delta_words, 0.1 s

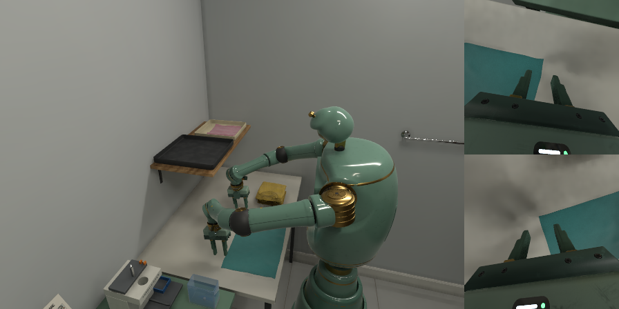R 20 950 1316, 15 99 0, 94 -14 -30, 48. L -84 948 971, 11 97 -21, -94 18 30, 40. Base. Camera 1010, -1 43 90, 100 3 0

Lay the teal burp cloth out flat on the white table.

R right 5 up 11 near 6 cw 5 tipleft 2 close 4 L right 2 up 11 away 1 tipaway 3 cw 4 tipleft 1 B500500500
